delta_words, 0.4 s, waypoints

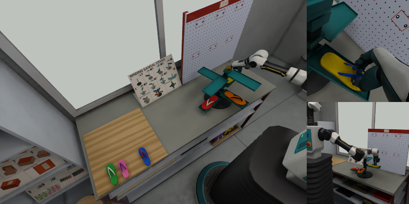R 519 850 861, -2 100 -2, -69 0 73, 12, tips 15 31 124, 24 61 125, 6 55 125, -10 43 56, -22 42 51. Base. Camera 1025, -10 79 60, 99 12 0

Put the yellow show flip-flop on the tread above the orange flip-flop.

R right 0 open 7t500495500i500504500m500505500r500499500l501500500 B500500500
